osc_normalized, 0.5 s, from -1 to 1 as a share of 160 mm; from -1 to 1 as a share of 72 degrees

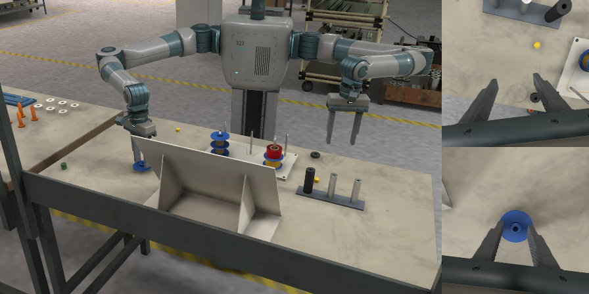R 649 -321 31, 0 0 -100, -52 -85 0, 48. L 528 367 140, 0 0 -100, 15 -99 0, 72. Base. Camera 1822 189 787, -86 -16 -48, -20 98 2

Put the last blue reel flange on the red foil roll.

[0.001, 0.003, -0.005, -0.002, 0.004, -0.043, 0.75, 0.000, 0.000, 0.000, 0.000, 0.000, 0.000, -0.12, 0.000, 0.000, 0.000]
